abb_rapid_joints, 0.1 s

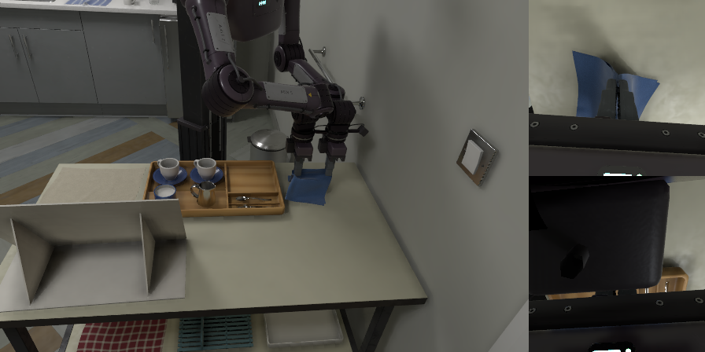R joints 41 31 -82 96 -72 -43 107, 330 -85 79, 0 0 -100, 61 -79 0, 3. L joints 7 -4 -34 79 -13 -87 -95, 410 -22 77, 0 0 -100, 61 -79 0, 3. Torso joints 941. Base. Camera 701 -1008 758, -38 72 -58, 86 51 7
T_ROB_R: MoveAbsJ [41.0,30.7,-82.0,95.9,-72.2,-42.6,107.5], vmax, fine, tool0;
T_ROB_R: g_MoveTo 2.8;
T_ROB_L: MoveAbsJ [6.9,-3.8,-34.3,79.1,-12.9,-86.7,-95.3], vmax, fine, tool0;
T_ROB_L: g_MoveTo 2.7;
Set_torso [940.5];
Set_base [0.0,0.0,0.0];

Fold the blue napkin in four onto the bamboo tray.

T_ROB_R: MoveAbsJ [43.1,30.8,-82.3,98.2,-75.9,-41.6,110.5], vmax, fine, tool0;
T_ROB_R: g_MoveTo 4.2;
T_ROB_L: MoveAbsJ [6.3,-4.0,-33.7,81.9,-12.7,-89.3,-94.5], vmax, fine, tool0;
T_ROB_L: g_MoveTo 0.9;
